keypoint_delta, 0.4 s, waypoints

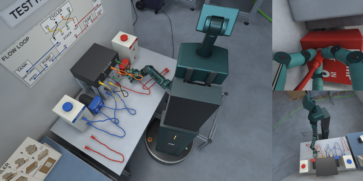R -163 1198 891, -82 29 50, 13 -75 65, 10, tips 0 -11 150, 14 8 149, -11 6 149. Base. Camera 2055, -6 86 50, 100 6 0

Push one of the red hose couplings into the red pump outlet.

R490498504499505496501495504t500523485i472484480m529483477 B500500500
